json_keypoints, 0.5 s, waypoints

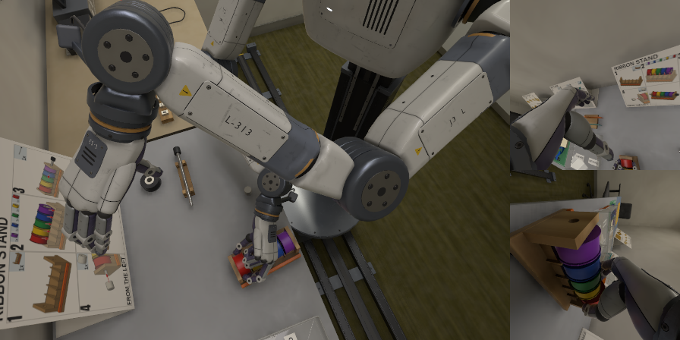R 540 51 56, 72 -30 -62, 39 92 0, 50, tips 15 13 124, 24 78 125, 6 78 125, -10 42 56, -22 42 51. L 621 -65 438, 0 0 -100, -100 0 0, 96, tips 15 12 123, 21 -106 124, 4 -106 125, -13 -107 122, -28 -104 102. Base. Camera 615 187 814, -34 -33 -88, -65 76 -4
{"right": {"points": [453.1, 87.0, 131.0, 526.3, 18.5, 56.4, 553.3, 82.9, 56.4], "thumb": [15.0, 13.0, 124.3], "index": [24.0, 77.8, 125.0], "middle": [6.2, 77.8, 124.8], "ring": [-10.1, 42.2, 56.2], "little": [-21.7, 41.5, 50.8]}, "left": {"points": [621.2, -65.1, 557.7, 563.2, -65.1, 437.7, 679.2, -65.1, 437.7], "thumb": [15.0, 12.0, 123.1], "index": [21.1, -105.6, 124.2], "middle": [4.0, -106.2, 125.3], "ring": [-12.6, -106.9, 121.5], "little": [-28.2, -104.4, 102.2]}, "base": [0.0, 0.0, 0.000]}

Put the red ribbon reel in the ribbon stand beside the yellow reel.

{"right": {"points": [453.2, 87.0, 122.1, 529.2, 25.4, 47.4, 550.4, 76.0, 47.4], "thumb": [15.4, 20.4, 123.8], "index": [23.5, 73.8, 125.0], "middle": [6.2, 73.8, 124.8], "ring": [-10.2, 42.4, 56.0], "little": [-21.4, 41.5, 50.8]}, "left": {"points": [621.6, -65.1, 557.4, 563.6, -65.0, 437.4, 679.6, -65.0, 437.4]}, "base": [-0.1, -0.1, 0.000]}
